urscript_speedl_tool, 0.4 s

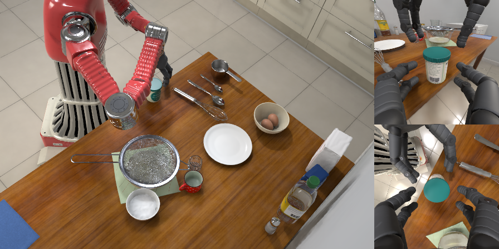R -6 1234 1072, 0 100 0, 97 0 -25, 83, tips 18 -49 146, 18 49 147, -18 49 147, -18 -50 147. L -8 1297 1125, 3 24 -97, -100 0 -3, 78, tips 18 47 146, 18 -47 147, -18 -47 147, -18 46 147. Camera 2120, 9 82 56, 99 -10 0

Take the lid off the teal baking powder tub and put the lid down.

speedl(in_tool([0.000, -0.001, 0.065, 0.00, 0.00, 0.00]), a=5) # right
rq_move(88) # right
set_thumb([0.000, 0.000, 0.000]) # right
set_index([0.000, 0.000, 0.000]) # right
set_middle([0.000, 0.000, 0.000]) # right
set_ring([0.000, 0.000, 0.000]) # right
speedl(in_tool([-0.027, -0.001, 0.087, 0.00, 0.00, 0.00]), a=5) # left
rq_move(99) # left
set_thumb([0.000, 0.000, 0.000]) # left
set_index([0.000, 0.000, 0.000]) # left
set_middle([0.000, 0.000, 0.000]) # left
set_ring([0.000, 0.000, 0.000]) # left
